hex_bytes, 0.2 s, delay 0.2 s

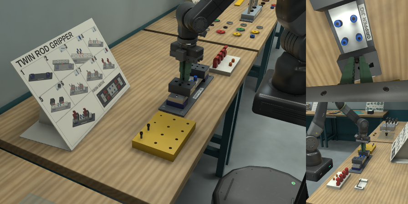R 123 519 1000, 0 100 -1, 78 -1 -62, 9. Base. Camera 616, 1 53 85, 100 -1 0

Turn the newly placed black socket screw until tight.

8008008008037FF85EFEE800800800
